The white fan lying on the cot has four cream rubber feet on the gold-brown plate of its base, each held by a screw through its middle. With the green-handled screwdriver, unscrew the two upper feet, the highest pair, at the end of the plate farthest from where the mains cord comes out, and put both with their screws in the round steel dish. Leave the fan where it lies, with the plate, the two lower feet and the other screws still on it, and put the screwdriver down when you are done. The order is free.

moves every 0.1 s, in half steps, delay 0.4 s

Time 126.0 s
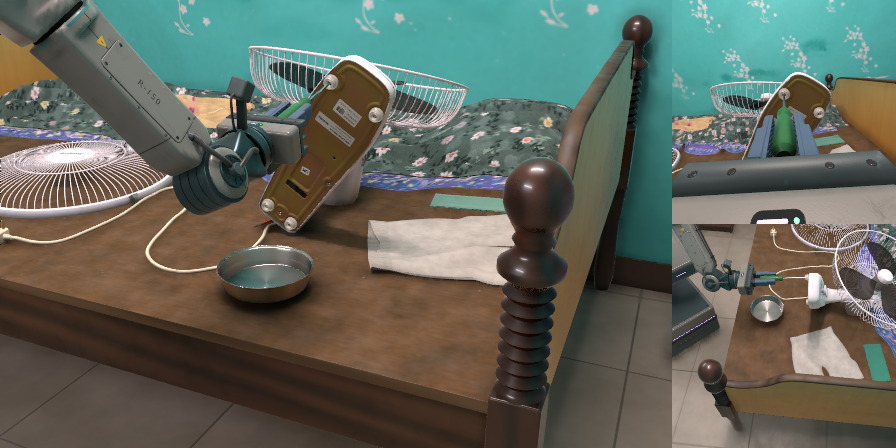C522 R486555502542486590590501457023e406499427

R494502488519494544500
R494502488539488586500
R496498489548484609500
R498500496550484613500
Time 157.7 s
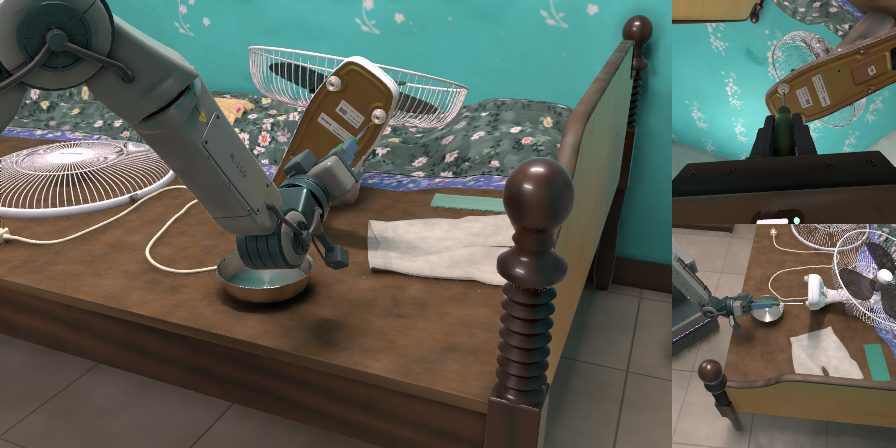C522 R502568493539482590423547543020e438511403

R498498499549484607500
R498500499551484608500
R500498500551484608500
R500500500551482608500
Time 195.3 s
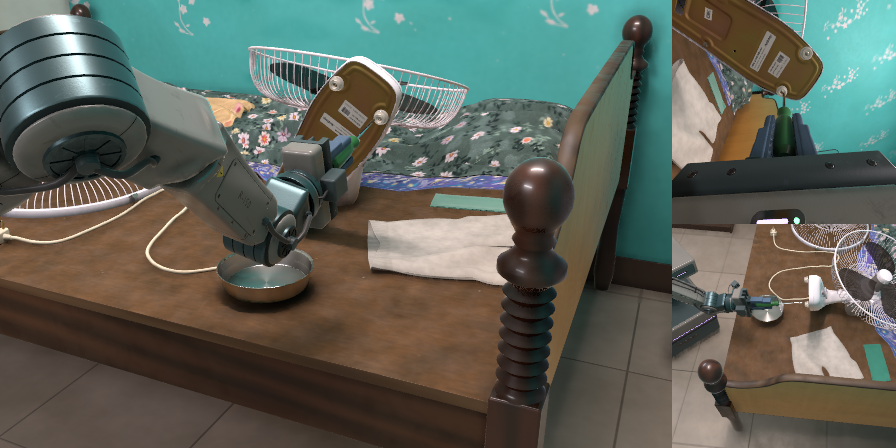C522 R501568493545487588501401485020e450523376

R501500498551482608500
R500500497551484608500
R500500500551484608500
R499502502551484608500
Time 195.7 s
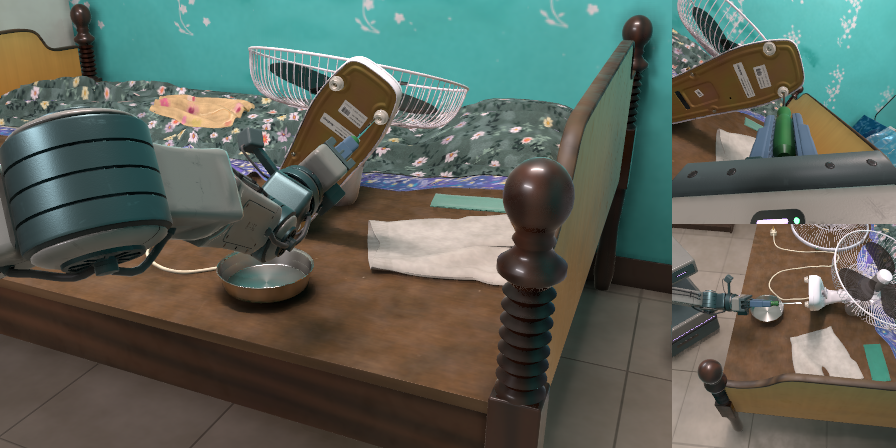C522 R501568493544490589568440459020e455536365

R500502500551484608500e503622484
R500504500552484607500e496630492
R502504501544486592500
R502502501532490565500e494574508
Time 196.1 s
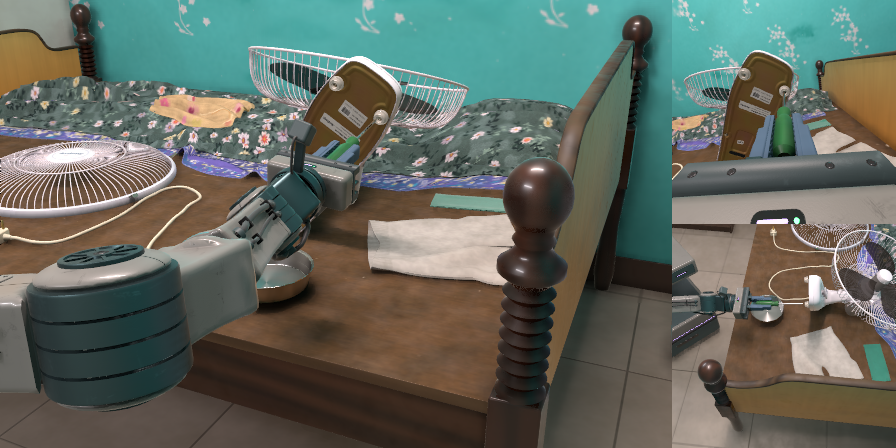C522 R501568493541491591590520461020e459557356

R500498503518494538500e495548509
hold
hold
hold
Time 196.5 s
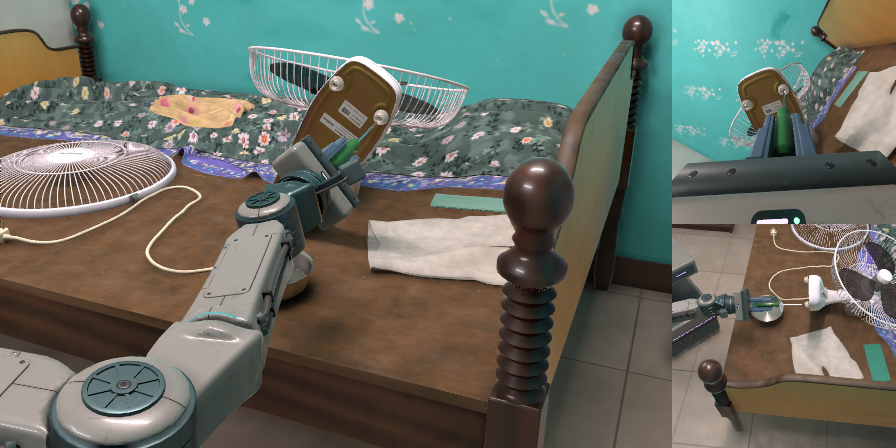C522 R501568493539489592555582486020e459580354

R504500508
R506498515
R507498516
R506496512
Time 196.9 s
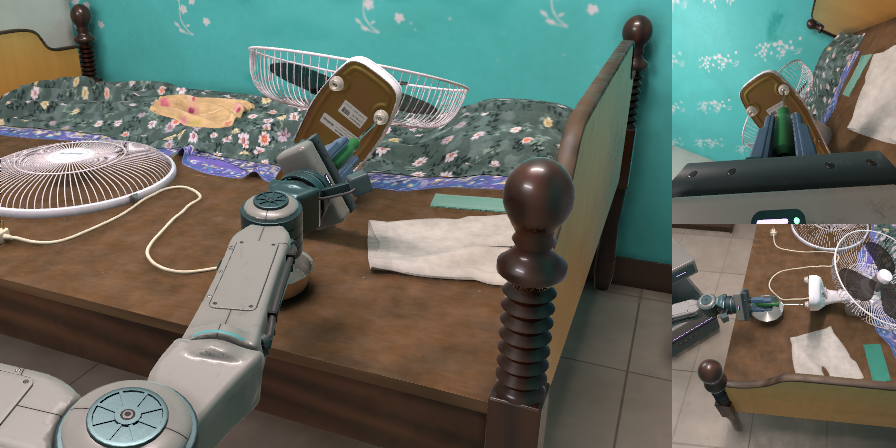C522 R501568493538489592546588492020e458586355

R504498511498502496500
R502498510494502488500
R499500507487504471500
R498500506476506450500
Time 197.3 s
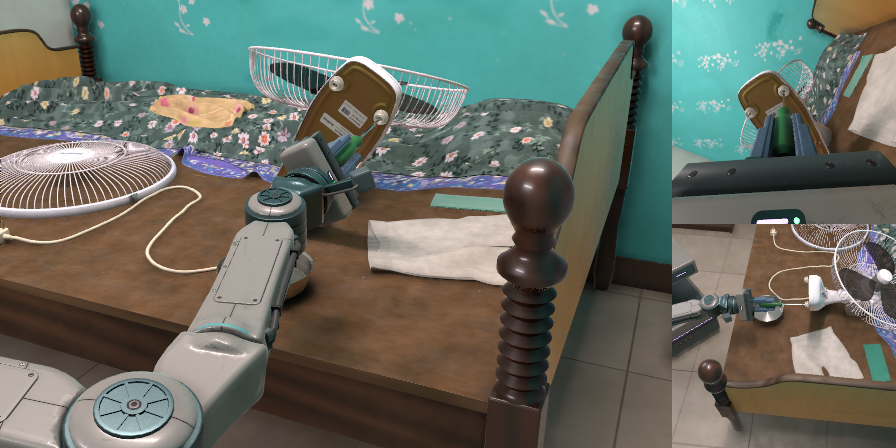C522 R502568496538489592546588492020e459585357

R496500505462510423500
R496500505450514400500
R496500505444516388500e506406502
R496498505444514385500e501394508
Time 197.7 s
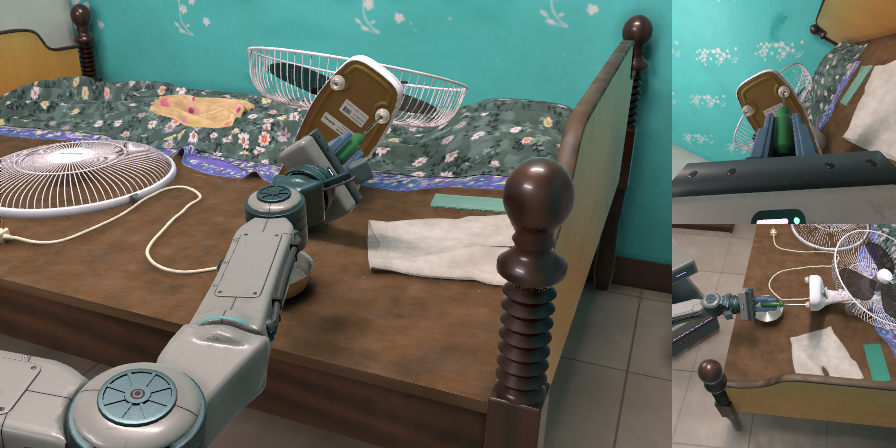C522 R503567497540488591557581485020e459584359

R496498505444514385500
R496498505444514382500
R496496505443514384500
R497496503443514384500
